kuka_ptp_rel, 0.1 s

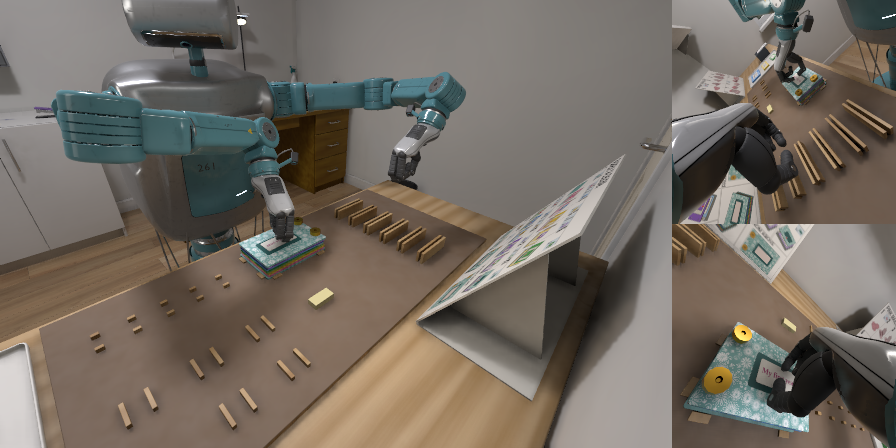R joints 115 10 -103 118 65 -100 123, 461 -30 852, -2 -6 -100, 96 -30 0, 7, tips 17 29 107, 18 59 108, 6 43 74. L joints 111 50 -88 76 125 -81 -64, 572 257 942, 0 0 -100, -1 100 0, 2, tips 18 -35 106, 18 -59 108, 6 -44 74. Torso joints 174. Base. Camera 932 -350 1230, -59 62 -52, 71 70 4

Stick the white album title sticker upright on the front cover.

R: GRIP(2.8)
R: SET_thumb({thumb_x 0.0, thumb_y 1.3, thumb_z 0.0})
